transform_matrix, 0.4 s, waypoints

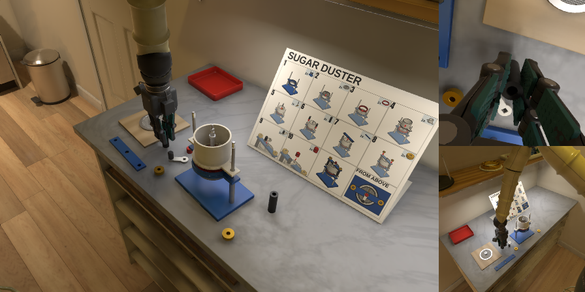R 634 -245 59, -1 0 -100, 86 -52 0, 15. Base. Camera -46 -654 680, 72 25 -65, 33 -94 0
matrix: 0.516 0.857 -0.005 0.634 0.857 -0.516 -0.005 -0.245 -0.007 -0.002 -1.000 0.059; gripper: 0.015
base: 0.000 0.000 0.000

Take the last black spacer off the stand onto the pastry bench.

matrix: 0.508 0.861 0.004 0.634 0.861 -0.508 0.001 -0.245 0.003 0.002 -1.000 0.046; gripper: 0.009
base: 0.000 0.000 0.001
